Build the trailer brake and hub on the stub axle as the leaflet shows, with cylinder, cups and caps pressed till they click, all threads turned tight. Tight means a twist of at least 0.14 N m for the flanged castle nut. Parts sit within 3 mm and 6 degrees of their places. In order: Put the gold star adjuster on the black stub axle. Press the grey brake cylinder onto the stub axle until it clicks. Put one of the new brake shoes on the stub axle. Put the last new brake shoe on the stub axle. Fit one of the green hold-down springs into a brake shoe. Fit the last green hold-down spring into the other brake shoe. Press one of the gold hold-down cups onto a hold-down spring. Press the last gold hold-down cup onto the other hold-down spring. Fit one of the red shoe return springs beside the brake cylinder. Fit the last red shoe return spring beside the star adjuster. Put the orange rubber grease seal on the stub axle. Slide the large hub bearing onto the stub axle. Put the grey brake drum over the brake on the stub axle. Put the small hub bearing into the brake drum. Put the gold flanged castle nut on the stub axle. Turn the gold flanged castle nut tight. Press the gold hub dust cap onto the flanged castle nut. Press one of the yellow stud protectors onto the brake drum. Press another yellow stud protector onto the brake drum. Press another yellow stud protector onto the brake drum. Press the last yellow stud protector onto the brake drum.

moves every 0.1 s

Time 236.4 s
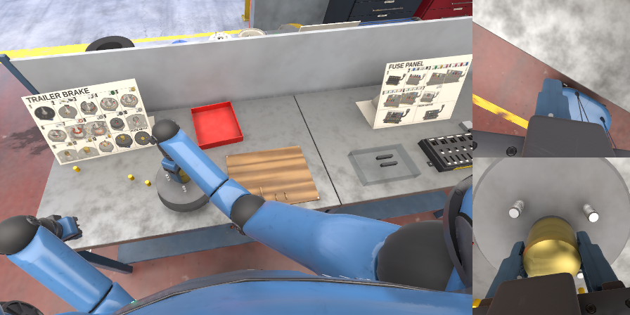C557 R450682345500600500465500406059e507635290 L379676290486596524587500549000e443656232

hold
hold
R500499500500500500514
R500500500500500500510
hold
hold
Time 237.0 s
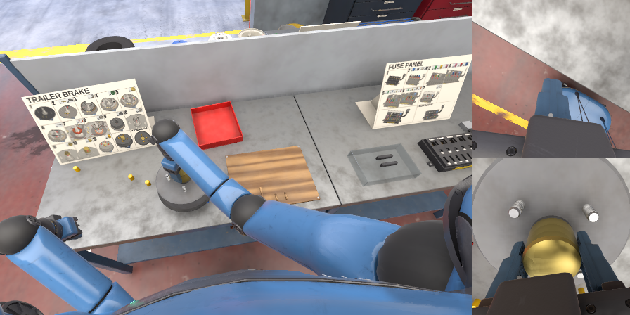C557 R450682345500600500465500406059e507635291 L379676290486596524587500549000e443656232

hold
hold
hold
hold
R500493499 L502501504500501500514
R501485499 L506502511500502500521
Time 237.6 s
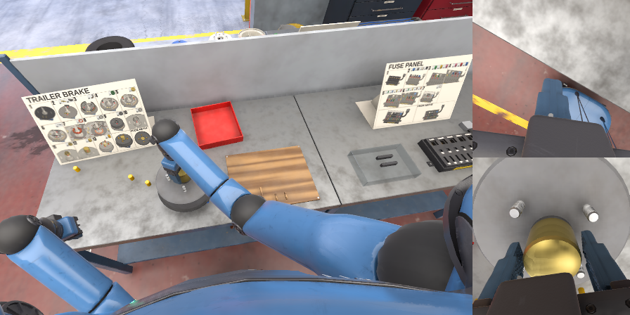C557 R450681345500600500465500406069e507635291 L379676291487596524587500549000e443656232

R505477499502499501500 L512504524500504500500
R512473499504497503500 L517507535500506500532
R527478498507493505500 L521511544500508500500
R541485497510488505500 L524514548500509500511
R552491495512483503500 L526517549500509499500
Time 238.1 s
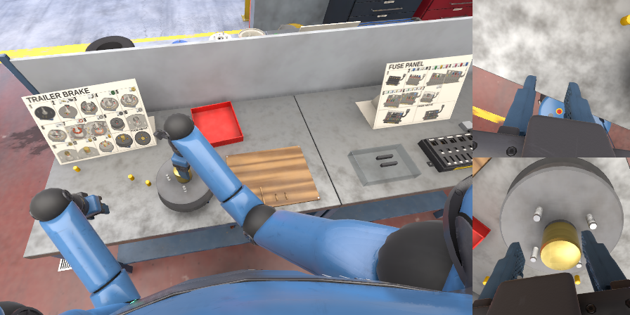C557 R459670344494599509472507404069e517642285 L388680308489596525592500540036e440655237

R558494495513479501500 L525520549500510499500
R560496494513478497500 L524523548500510500500
R560496493513478493500 L523526546500509500500
R561497493511479490500 L520527542500508499500
R562498493509479487500 L518526538501507499500
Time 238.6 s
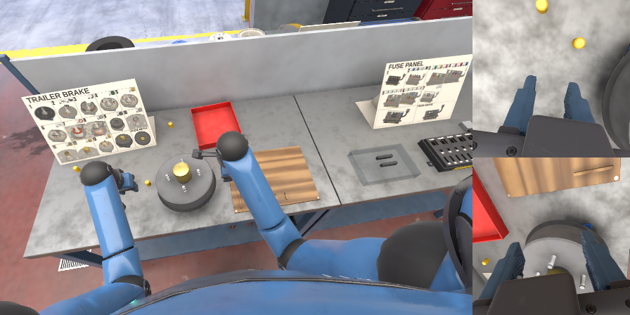C557 R493667341491595530516531406069e538653267 L401695336494597525598500522035e436654250

R562500492506479485500 L516522532501505500500
R563501492504480484500 L513518525501503500500
R564502491502479483500 L508512517500502500500
R563503491499479482500 L504506509500501500500
R562504490497479483500 L501502504
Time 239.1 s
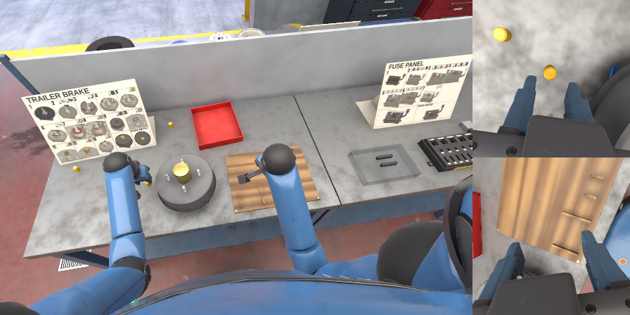C557 R528667336504593535559526424069e548656253 L407703348496597525599500516035e435652258

R562505490495478485500
R562506490493477488500
R561508490492477490500
R560509490493477492500
R560510490495478495500
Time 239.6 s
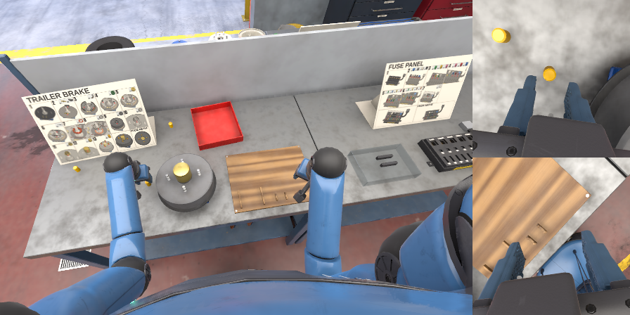C557 R561671331509596528589504456069e549655246 L408704349496597526599500516035e435652258

R558510490496480497500
R553509491498482498500
R546508493500488498500
R538507495500494499500
R526505496500497499500
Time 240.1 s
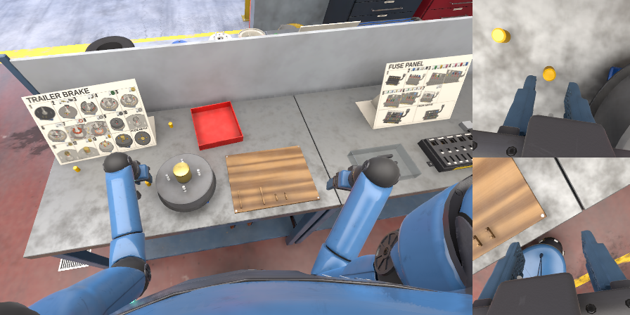C557 R588675326504596527598501482069e549656250 L407704349496597526599500516035e435652258

R515503498
R506501499
hold
hold
hold
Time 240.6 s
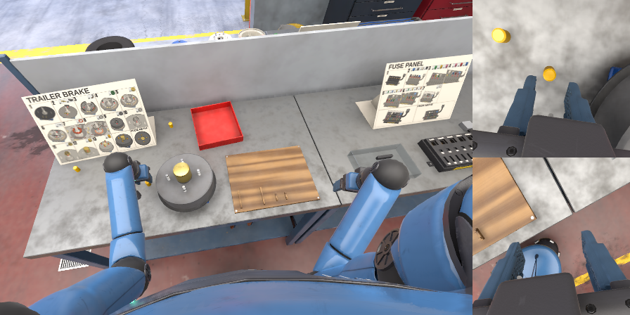C557 R592676326505596527598500483069e549656250 L408704349496597526599500516035e435652258

L500507502
L499516504
L497522506
L497524507
L498519505
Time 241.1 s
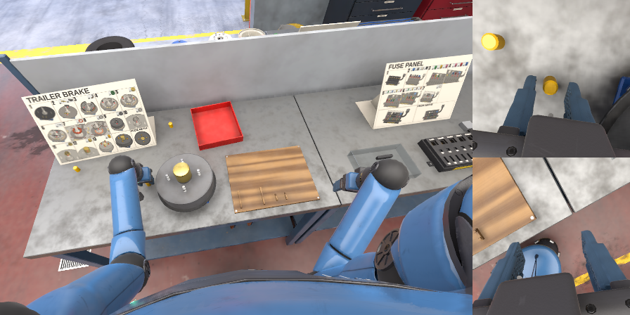C557 R592676326505596527598500482069e549656250 L407713351496597525599500516035e434651260

L500511502
L500504501
hold
hold
L500499500500500500470
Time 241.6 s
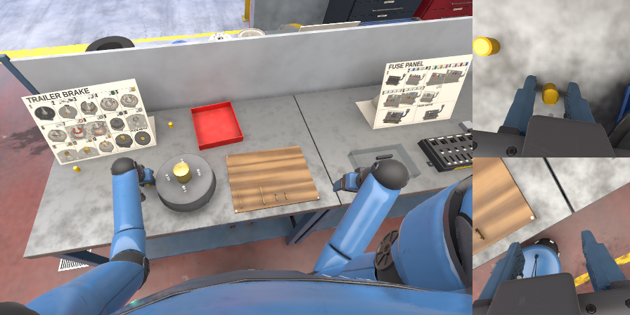C557 R591676326505596527598500482069e549656250 L406716352496597526599500516035e434651261

hold
hold
hold
hold
hold
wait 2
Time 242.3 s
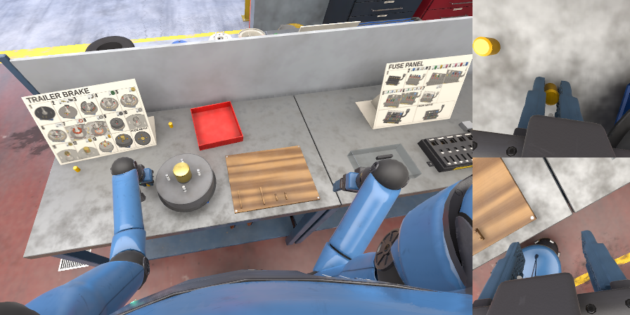C557 R592676326505596527598500482069e549656250 L406716352496597526599500516017e434651261

L501494500
L502486500
L506474501
L511461502
L517451503
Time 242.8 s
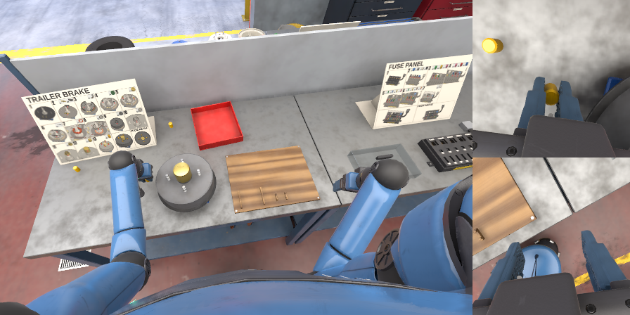C557 R592676326505596527598500482069e549656250 L409704352496596526599500516017e435651261

L522447504
L527448506
L532454507
L540464509
L547473511
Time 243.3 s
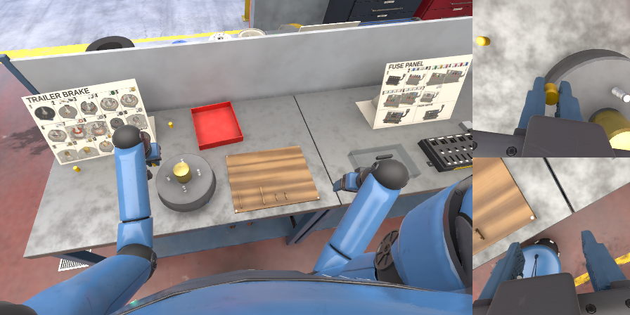C557 R592676326505596527598500482069e549656250 L426679356496597526599500516017e438649266

L548481511
L544489509
L534499507
L523507505
L511510503
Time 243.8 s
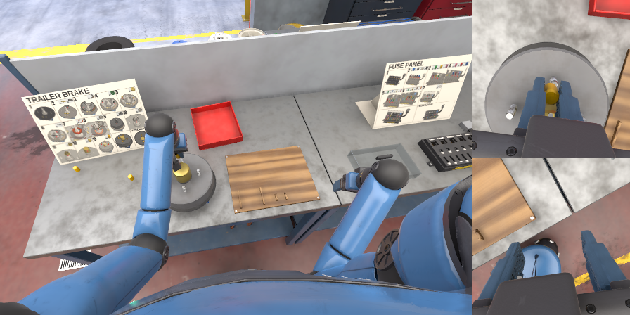C557 R591676326505596527598500482069e549656250 L446675360495597525599500516017e445647271

L503510501
L500506499
L500502499
hold
hold
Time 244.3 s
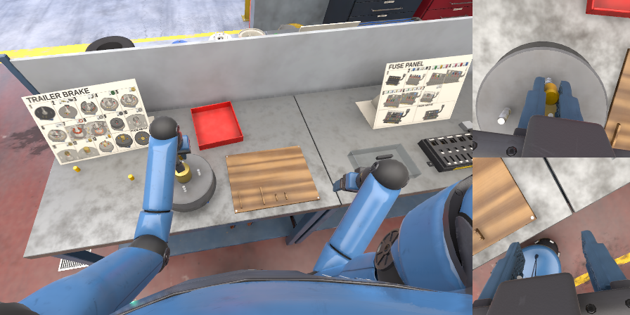C557 R592676326505596527598500482069e549656250 L447678360496597526599500516017e445648270

L500501500
L499503499
L499507499
L499510499
L500513500
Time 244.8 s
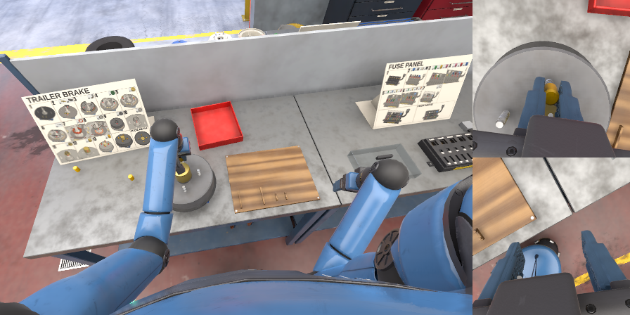C557 R592676326505596527598500482069e549656250 L447681360496597526599500516017e445648269

L500515500
L500512500
L500507500
L500503500
hold
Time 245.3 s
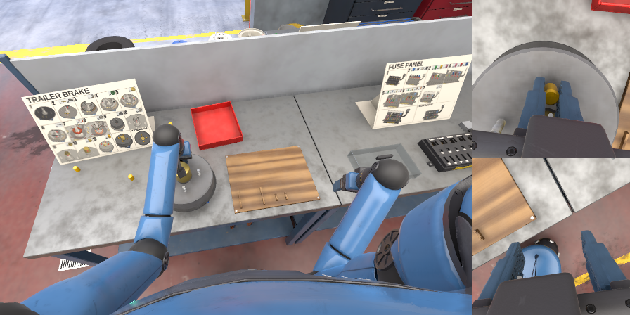C557 R592676326505596527598500482069e549656250 L447686360496597526599500516017e445649268

hold
L500501499500500500500
L500500499
L500499499
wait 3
L501499500
